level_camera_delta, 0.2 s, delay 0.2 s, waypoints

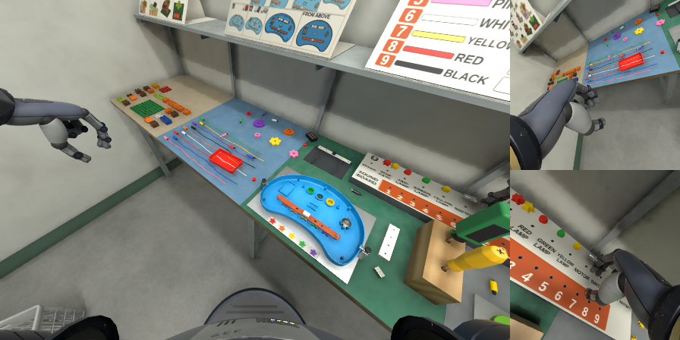R 653 449 233, 1 100 2, 60 -2 80, 34, tips 15 23 125, 23 72 125, 6 71 125, -10 40 66, -21 39 60. L -361 264 293, 0 100 0, -25 0 -97, 31, tips 15 -23 125, 24 -69 126, 6 -70 126, -10 -41 65, -22 -39 59. Base. Head 0 49. Camera 533, 0 75 66, 100 0 0

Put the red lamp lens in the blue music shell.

R567503424500500500501t500500500i500500500m500500500r500500500l499500499 L500500500501499500499t500499500m500500500r500500499l500500499 B500500500 E500499
